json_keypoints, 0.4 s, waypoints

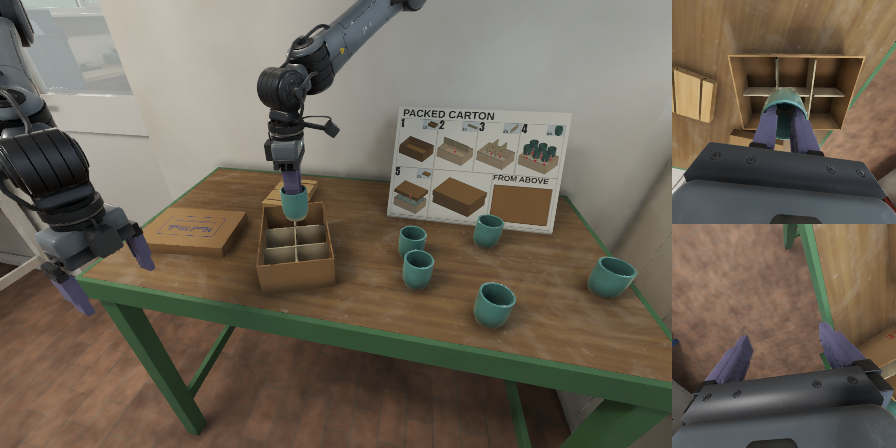R 227 -199 132, 0 0 -100, -73 69 0, 94. L 86 125 163, 0 0 -100, 93 -36 0, 23. Base. Camera 679 31 484, -78 25 -57, 32 95 -2
{"right": {"points": [227.6, -198.4, 252.3, 268.9, -238.0, 132.4, 186.0, -159.7, 132.2]}, "left": {"points": [85.9, 125.0, 282.9, 106.4, 117.7, 162.9, 66.4, 133.0, 162.8]}, "base": [0.0, 0.0, 0.000]}

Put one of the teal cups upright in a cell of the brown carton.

{"right": {"points": [227.9, -198.3, 252.5, 269.3, -237.8, 132.6, 186.4, -159.6, 132.4]}, "left": {"points": [28.3, 93.7, 274.4, 51.0, 83.7, 154.2, 4.1, 103.1, 154.5]}, "base": [-0.2, -0.1, 0.000]}
